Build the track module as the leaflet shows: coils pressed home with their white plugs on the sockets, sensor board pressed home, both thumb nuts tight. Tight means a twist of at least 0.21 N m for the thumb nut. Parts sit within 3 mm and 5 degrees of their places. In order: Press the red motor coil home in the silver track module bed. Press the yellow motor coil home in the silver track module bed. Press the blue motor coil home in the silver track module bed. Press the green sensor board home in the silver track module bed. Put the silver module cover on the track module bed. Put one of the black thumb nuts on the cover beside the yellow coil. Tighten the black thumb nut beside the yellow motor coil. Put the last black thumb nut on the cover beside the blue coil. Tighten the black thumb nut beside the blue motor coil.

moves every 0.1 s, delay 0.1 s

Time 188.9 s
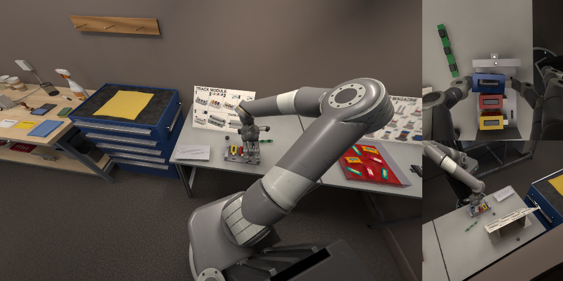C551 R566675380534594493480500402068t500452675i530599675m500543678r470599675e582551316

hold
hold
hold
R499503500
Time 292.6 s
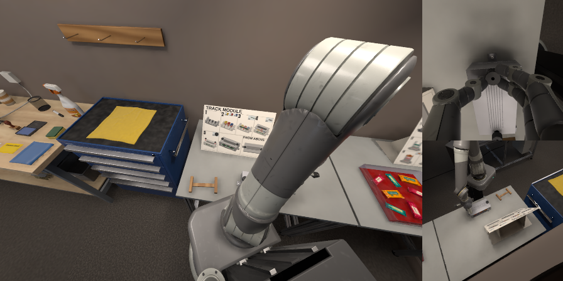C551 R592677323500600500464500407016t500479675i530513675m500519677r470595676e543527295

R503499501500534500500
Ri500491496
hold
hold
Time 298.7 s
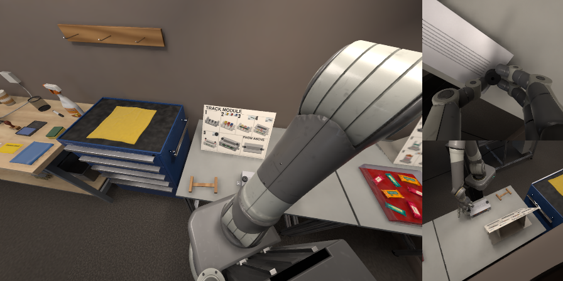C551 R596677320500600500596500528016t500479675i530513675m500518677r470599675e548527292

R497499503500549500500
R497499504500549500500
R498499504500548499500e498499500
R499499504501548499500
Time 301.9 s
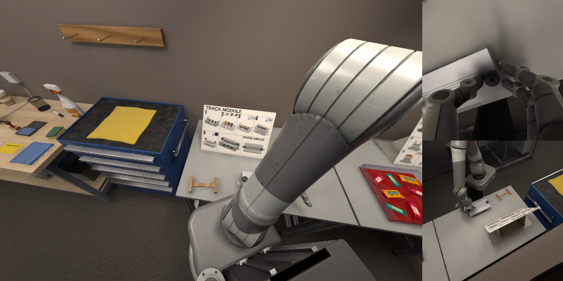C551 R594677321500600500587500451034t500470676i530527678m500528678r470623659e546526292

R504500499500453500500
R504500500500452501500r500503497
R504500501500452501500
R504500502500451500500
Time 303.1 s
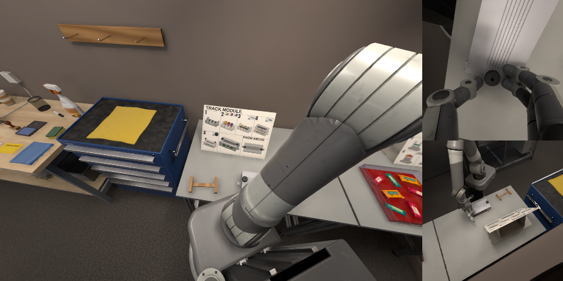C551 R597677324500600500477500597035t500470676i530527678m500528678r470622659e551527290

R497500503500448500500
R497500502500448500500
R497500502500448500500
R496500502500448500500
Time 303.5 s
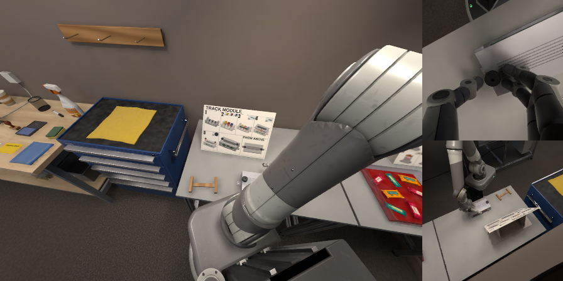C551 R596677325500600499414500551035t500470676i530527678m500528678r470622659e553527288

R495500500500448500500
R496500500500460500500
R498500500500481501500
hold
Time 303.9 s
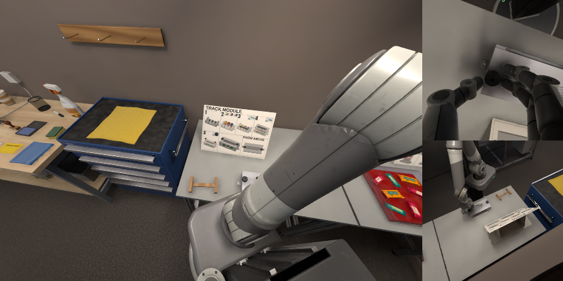C551 R594677325500600500401500487035t500470676i530527678m500528678r470622659e553527286

hold
hold
R500499500501503499500t500508500i500493500m500492500r500502498
R501499500501504499500t500512500i500489500m500489500
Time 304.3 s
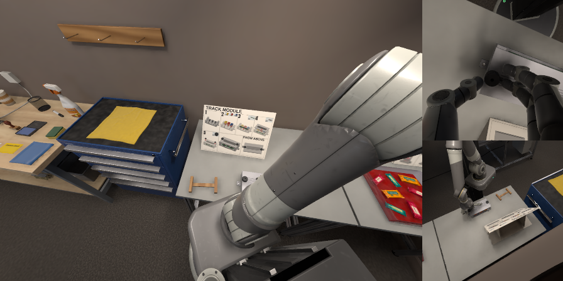C551 R594677325500600500401500486034t500470676i530527678m500527678r470622659e553527286

R501500500500505500500t500512500i500489500m500489500
R501500500500510500500t500502499i500500499m500500499
R501501499500526500500t500508496i500498498m500494497r500500499
R502501499500543500500t500515493i500492496m500487494r500497503
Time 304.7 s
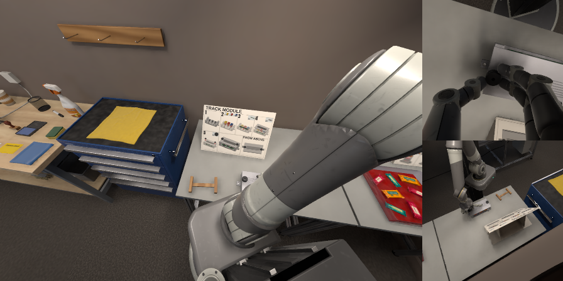C551 R595677325501600500400501501022t500477676i530518677m500522678r470621660e552527286

R503500499500550501500t500519492i500488496m500484494r500494505
R503500498500552501500t500520492i500489496m500482494r500493505
R502500496499552500500r500493505
R501499496500552500500t500519492i500492497r500494504
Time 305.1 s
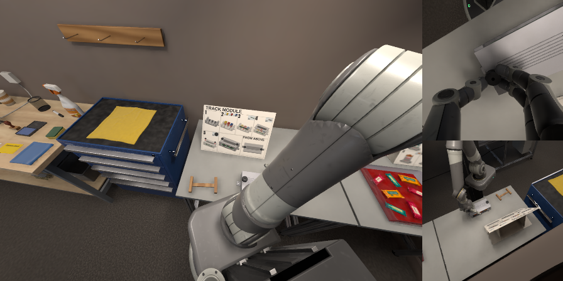C551 R597677325500600500428500569017t500479675i530513675m500520677r470613667e552527288

R501499496500552500500m500483494r500493504
R500500496500551500500r500493504
R499500496500551500500r500493504
R499499497500552500500r500493504
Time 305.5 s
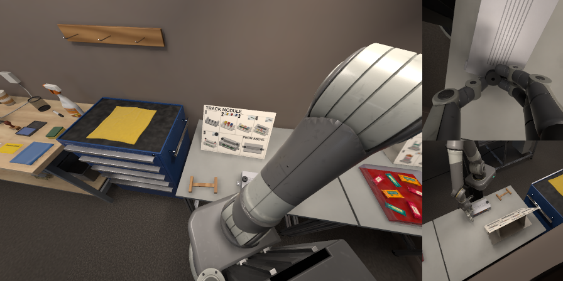C551 R598677323500600500498500600017t500479675i530513675m500520677r470605671e551527290

R498499497500552500500
R498499498500551500500e498499500
R497499498500551500500
R497499499500551500500
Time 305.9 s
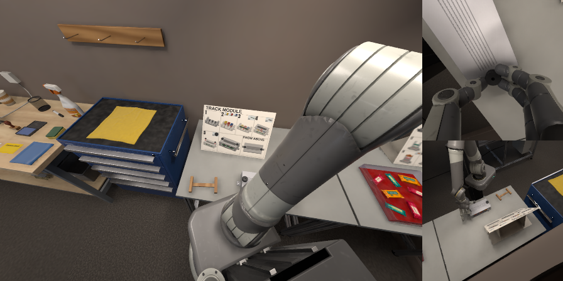C551 R597677321500600500570500572017t500479675i530513675m500519677r470599675e550527291

R497500500500550500500
R497500501500549500500
R497500501500549500500
R498500502500549500500
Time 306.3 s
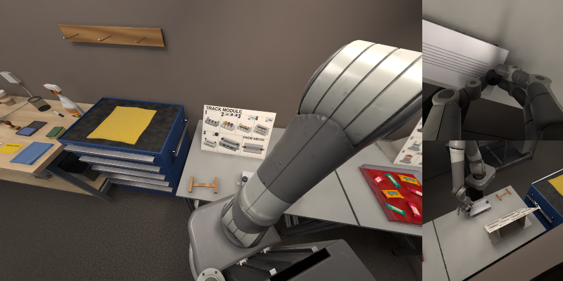C551 R595678320500600500600500504017t500479675i530513675m500519677r470599675e548527292

R498500503500550500500
R498500503500549500500
R499500503500545500500
R500500503500541499500
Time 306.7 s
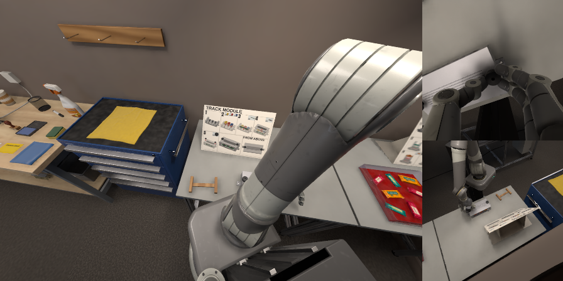C551 R594678321499600500576500435017t500479675i530513675m500519677r470599675e546527293

R501499503500539499500e498500499
R501499503501539500500
R502499503501539500500
R502499502500539500500
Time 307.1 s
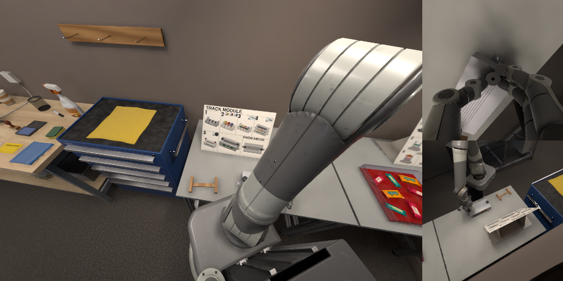C551 R593677322500600500526500403017t500479675i530512675m500519677r470599675e545526293

R502499502500539500500
R502499502500539500500
R502499502500539499500
R502499501500538499500
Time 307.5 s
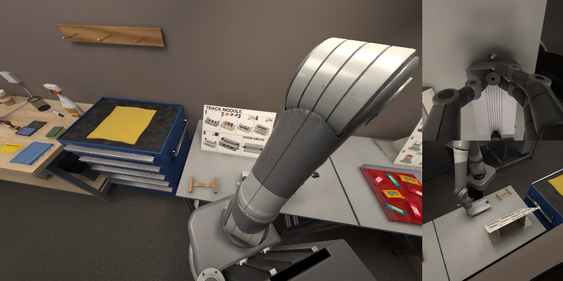C551 R592677323500600500468500405016t500479675i530512675m500519677r470599675e544527295

R502499500500525500500
hold
hold
R500499498500499500500t500515494i500495498m500486495r500499500
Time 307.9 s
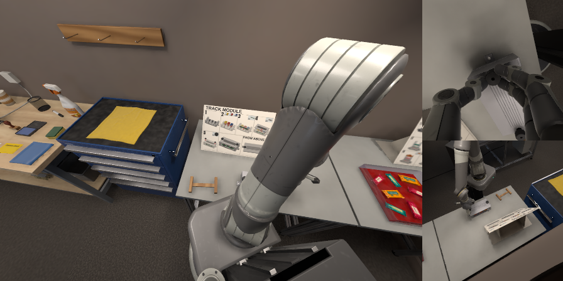C551 R593677324500600500443500418017t500479675i530511675m500519677r470599675e543527297

R500499498500498500500t500506498i500498499m500495498
R500499498500497500500t500499500i500501500m500501500r500501500
R500495498500497499500t500498500i500502500m500502500r500501500
R501481498500498499500t500497500i500503500m500503500
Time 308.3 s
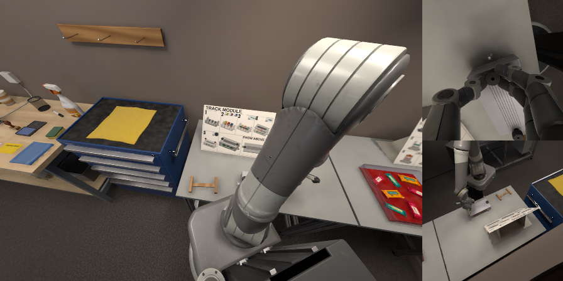C551 R593677324500600500446500416020t500477675i530513675m500520678r470599675e543527297

R502466499t500497500i500504500m500504500
R502453500t500489500i500515501m500511500r500511493
R501448501t500482500i500523502m500517500r500514491
R500455500t500485500i500521502r500515490
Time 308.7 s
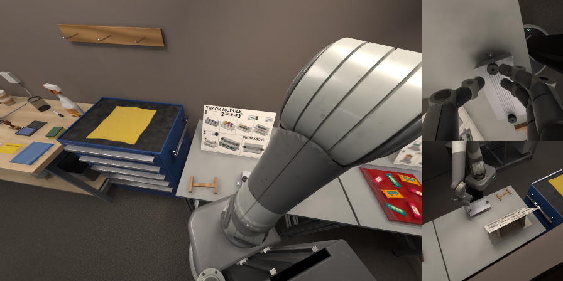C551 R593661324501600501447501415035t500470676i530523676m500528678r470605672e537524283

R500468500499500501500m500509500r500515489
R500484501i500506501r500512491
hold
R500500500t500499500r500503497
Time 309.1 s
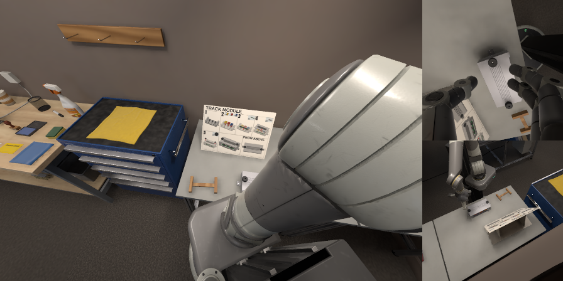C551 R593649324500600500447501415058t500458676i530539678m500540678r470623659e532523270

Ri500501500r500501499
hold
Rr500501499
hold
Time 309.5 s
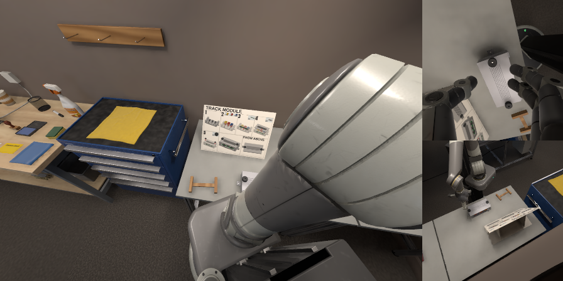C551 R593649324500600500447500415059t500458676i530540678m500540678r470624657e532523270

hold
hold
hold
hold
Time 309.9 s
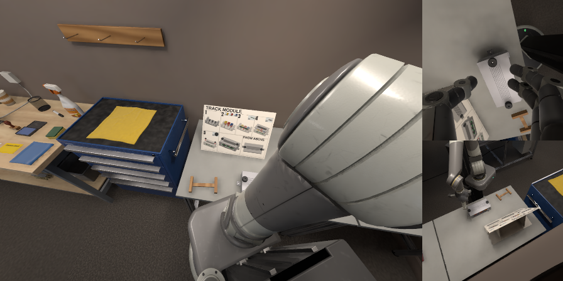C551 R593649324500600500447500415059t500458676i530540678m500540678r470624657e532523270

hold
hold
hold
hold
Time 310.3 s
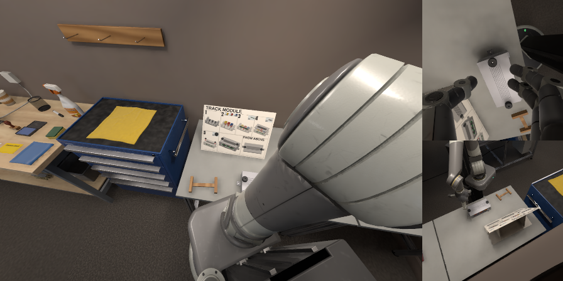C551 R593649324500600500447500415059t500458676i530540678m500540678r470624657e532523270

done
